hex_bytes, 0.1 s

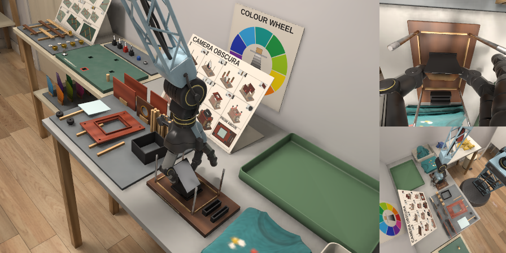R 49 692 724, 7 100 -1, 71 -5 70, 51, tips 0 -38 175, 30 97 176, 0 36 177, -30 97 176. Camera 768, 6 59 81, 100 -10 0

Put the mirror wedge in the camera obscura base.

7F780C80C80B81E800C33800800800800800800800800800800800800
